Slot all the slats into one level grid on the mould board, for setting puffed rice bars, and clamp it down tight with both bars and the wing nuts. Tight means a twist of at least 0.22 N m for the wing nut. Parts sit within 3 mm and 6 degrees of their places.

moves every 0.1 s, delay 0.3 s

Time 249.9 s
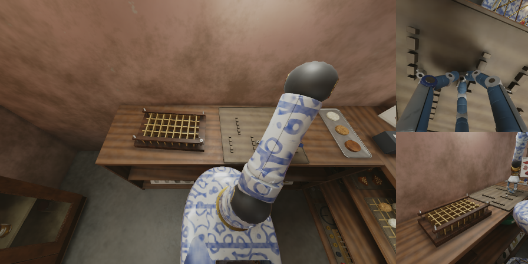C558 R613675341501600501403501522011t500485646i513507647m490506646e564555310 E500557

R462460500500489501500t500512494i486489491m512494493e470475473
R448473501499481500500t500513493i484488490m513493492
R438486501499476500500
R435495500499475501500
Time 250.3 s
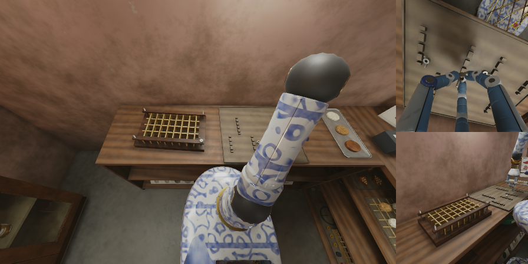C558 R604658341501600501401501515011t500485646i513507646m490506646e554545301 E500557

R434499500500476501500i485488490
R434500500500477500500
R433500500499477500500
R434501500499477501500
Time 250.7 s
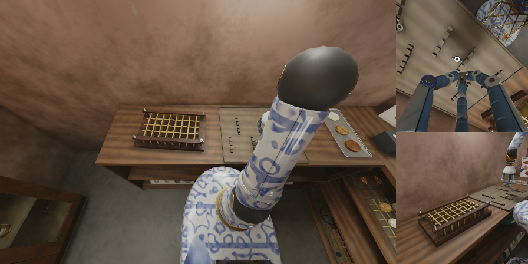C558 R578654341501600501402501480011t500485646i513507647m491506645e544538290 E500557

R434501500499477501500
R434500500500478501500
R434499500500478501500
R434499501500477501500
